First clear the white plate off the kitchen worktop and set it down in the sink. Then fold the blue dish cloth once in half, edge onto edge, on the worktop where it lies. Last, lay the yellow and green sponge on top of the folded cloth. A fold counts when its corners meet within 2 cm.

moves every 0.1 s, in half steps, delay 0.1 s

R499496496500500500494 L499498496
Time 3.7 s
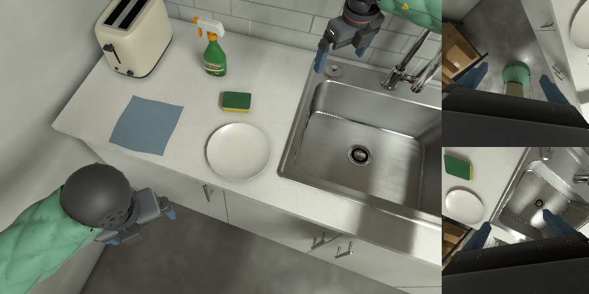C563 R565641377500600500592500540110e670603308 L453647279500600500592500540110e364608191

R486506487500502508500
R468520473497506521484
R452538459495510536500
R439552448492514550489
R433564441492514556500e537560482
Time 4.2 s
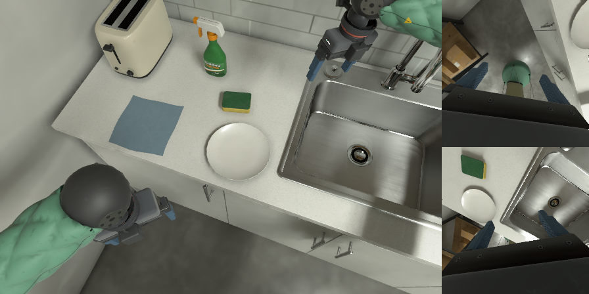C563 R558647371481598498592519535085e674608306 L453647279500600500592500540110e364608191

R432570439490514556491e536564480
R433574443488514557500e534564479
R436578446486512555496
R440580454485510554500
R442582460485510554500
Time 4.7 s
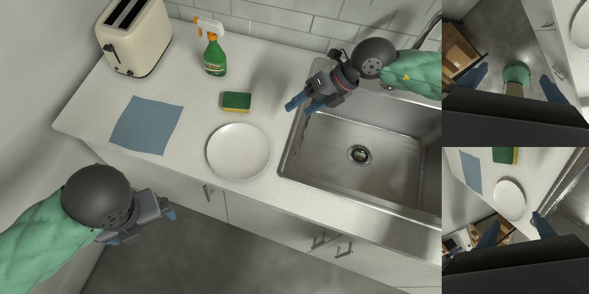C563 R540667357436576493574564520070e685623299 L453647278500600500592500540110e363608191

R448584466486510549500
R454582475487508545500e493576498
R462574481487506538500e483568505
R470556489491504529500e483562505
R482536494495504520500e483552505
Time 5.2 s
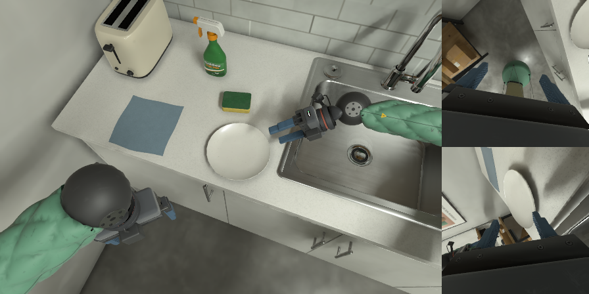C563 R528688351411545491544589506070e687641296 L453647279500600500592500540110e364608191

R491512496
hold
R499496496
hold
hold
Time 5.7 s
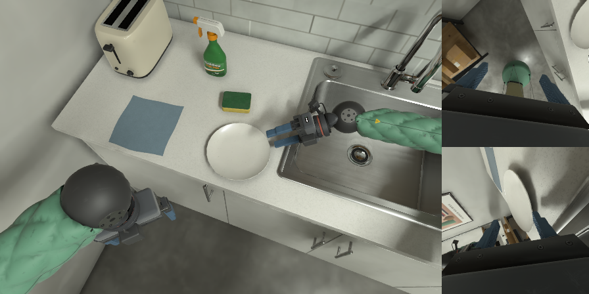C563 R527691350408539491539592504070e687646296 L453647278500600500592500540110e363608191

hold
R497494495
hold
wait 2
R499498496
R497504497
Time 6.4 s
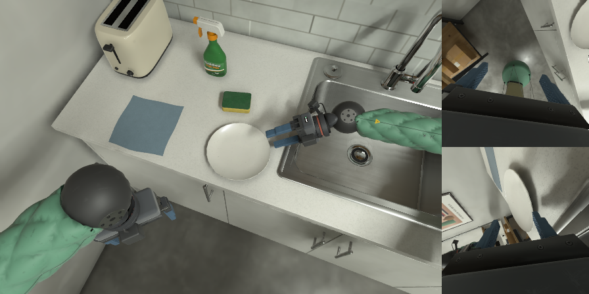C563 R526691350408539491539592504070e687646296 L453647279500600500592500540110e364608191

R493506498500498500500
R493506498
R495506497
R499506496
R499506498
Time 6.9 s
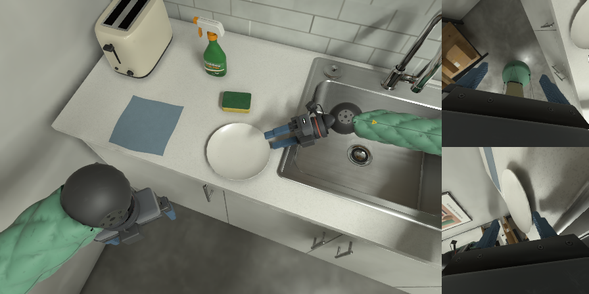C563 R525693350408539490539592504070e686648296 L453647279500600500592500540110e364608191

R499506498
R499506498
R499506498
R497506497
R497506497
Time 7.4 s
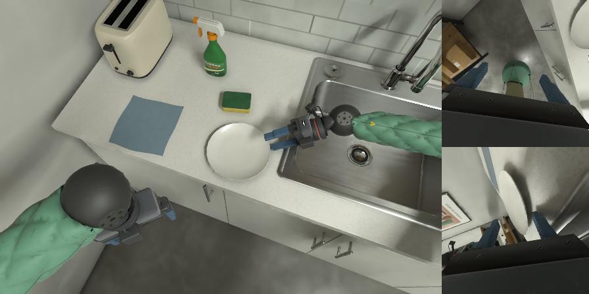C563 R526696350408539490539592504070e685649296 L453647279500600500592500540110e364608191

R499496496
hold
hold
hold
hold
hold
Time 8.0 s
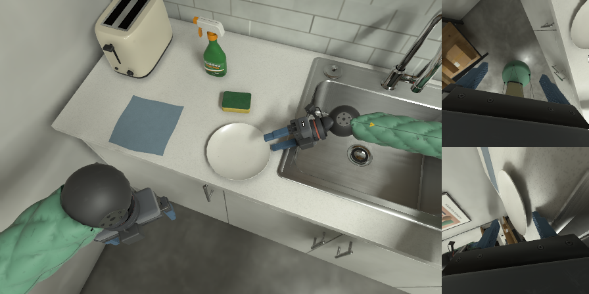C563 R525696350408539490539592504070e685649296 L453647279500600500592500540110e364608191

R498496499
R491496498
R482494496
R474496495
R469496494
R474496495
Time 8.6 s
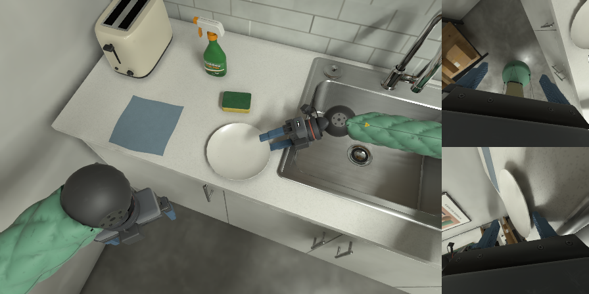C563 R521696350408539490539592504070e683650298 L453647279500600500592500540110e364608191

R478496495500500500492
R484496496
R493496496500500500479
R497496497
hold
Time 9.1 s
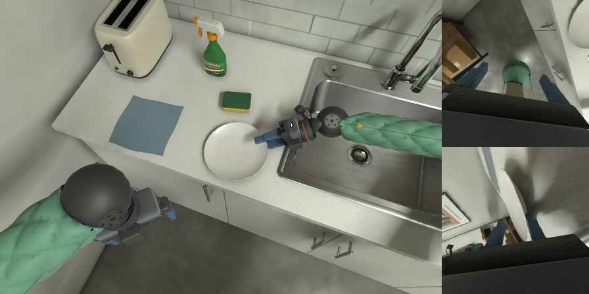C563 R517696349408539490539592504044e680650300 L453647279500600500592500540110e364608191

hold
R499496498500500500482
hold
hold
hold
R499496496501500502483
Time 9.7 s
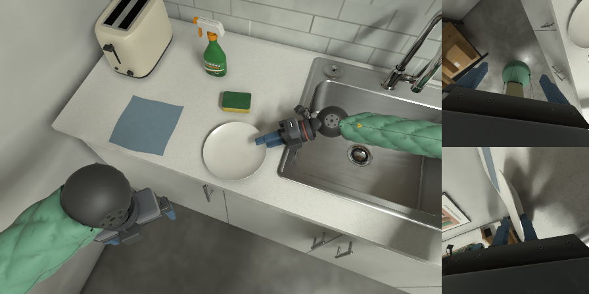C563 R517696349409539490539592504027e680650300 L453647279500600500592500540110e364608191

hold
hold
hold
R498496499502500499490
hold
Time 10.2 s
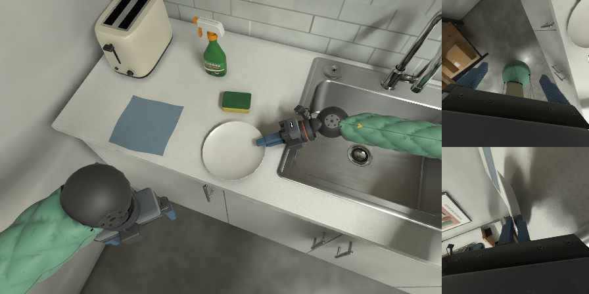C563 R517696349408538490538592504008e680651300 L453647279500600500592500540110e364608191

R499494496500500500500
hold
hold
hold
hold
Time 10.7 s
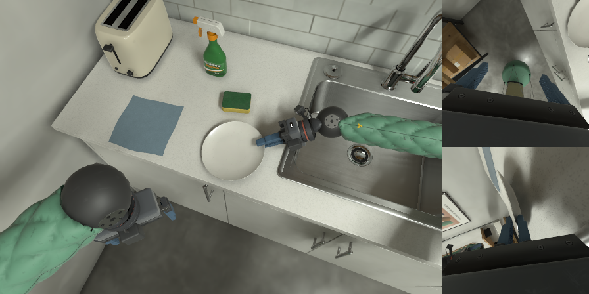C563 R517696349408539490539592504012e680651300 L453647279500600500592500540110e364608191

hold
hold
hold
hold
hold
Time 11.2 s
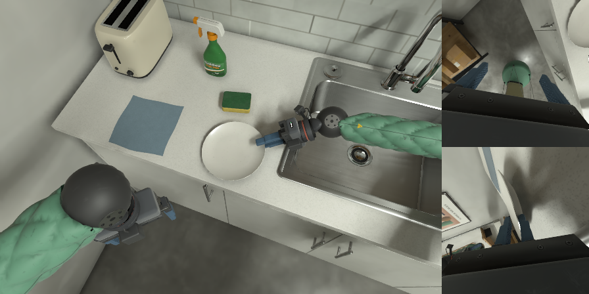C563 R517696349408539490539592504019e680651300 L453647279500600500592500540110e364608191

hold
hold
hold
hold
hold
hold
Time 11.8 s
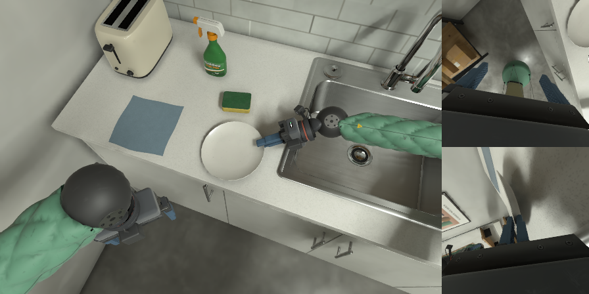C563 R517696349409540490539592504007e680650300 L453647279500600500592500540110e364608191

R499492498
hold
hold
hold
R499472496
R505450497500502500500
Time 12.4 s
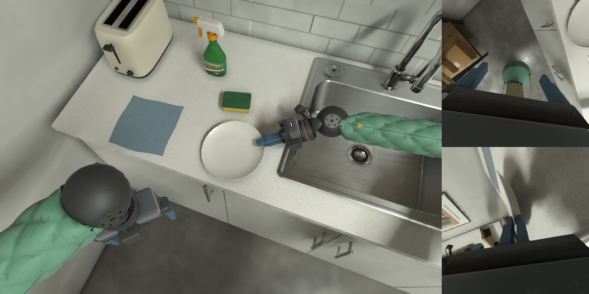C563 R517696349409540490539592504007e680650300 L453647279500600500592500540110e364608191

R533446502498512494500e523456492
R565454504495522489500e540436479
R590462503493526487500
R603468500492528486500
R609474498494528485500
